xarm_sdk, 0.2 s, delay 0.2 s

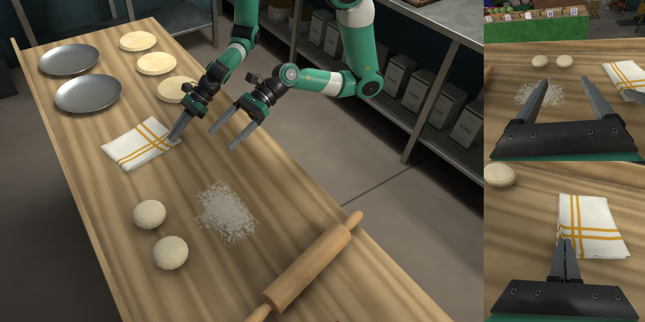R 390 -12 21, 77 13 -62, 17 -99 0, 1. L 322 189 143, 90 13 -41, 15 -99 0, 68. Base. Camera 665 839 825, -36 -59 -72, -85 53 0
right.set_servo_cartesian([390.3, -11.6, 20.6, -179.9, -51.7, 9.5])
right.set_gripper_position(16)
left.set_servo_cartesian([322.3, 189.1, 142.7, -180.0, -66.1, 8.3])
left.set_gripper_position(723)
base.move(0.0, 0.0, 0.0)

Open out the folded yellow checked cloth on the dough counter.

right.set_servo_cartesian([390.5, -16.7, 26.5, -180.2, -52.3, 9.2])
right.set_gripper_position(11)
left.set_servo_cartesian([323.6, 188.3, 142.2, -180.0, -66.1, 8.1])
base.move(0.3, 0.1, 0.0)
